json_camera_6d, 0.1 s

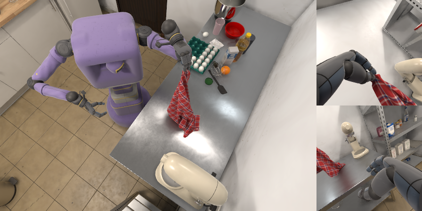R -364 20 1166, 82 -6 56, 25 93 -27, 52, tips 17 6 106, 26 74 107, 7 74 107. L 125 -171 793, 32 85 43, -33 -32 89, 0, tips 16 -34 107, 26 -42 107, 7 -42 107. Camera 2161, 1 -38 -92
{"right": {"position": [-0.364, 0.020, 1.166], "rotation": [0.509, -0.362, -0.781, 0.248, 0.931, -0.269], "gripper": 0.052, "thumb": [0.017, 0.006, 0.106], "index": [0.026, 0.074, 0.107], "middle": [0.007, 0.074, 0.107]}, "left": {"position": [0.125, -0.171, 0.793], "rotation": [-0.887, 0.427, -0.176, -0.331, -0.321, 0.888], "gripper": 0.000, "thumb": [0.016, -0.034, 0.107], "index": [0.026, -0.042, 0.107], "middle": [0.007, -0.042, 0.107]}}

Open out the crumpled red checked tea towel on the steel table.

{"right": {"position": [-0.355, 0.012, 1.154], "rotation": [0.416, -0.373, -0.829, 0.241, 0.925, -0.294], "gripper": 0.052, "thumb": [0.017, 0.006, 0.106], "index": [0.026, 0.074, 0.107], "middle": [0.007, 0.074, 0.107]}, "left": {"position": [0.098, -0.182, 0.755], "rotation": [-0.898, 0.405, -0.170, -0.298, -0.275, 0.914], "gripper": 0.000, "thumb": [0.022, -0.071, 0.085], "index": [0.026, -0.019, 0.090], "middle": [0.007, -0.028, 0.099]}}
